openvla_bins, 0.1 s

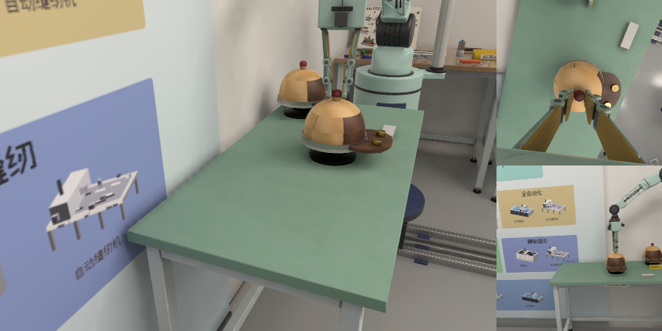R 250 -220 1152, 3 90 42, 97 7 -21, 26. Base. Camera 512, -2 -90 -43

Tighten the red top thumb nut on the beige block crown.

128 128 128 128 128 128 56 128 128 128
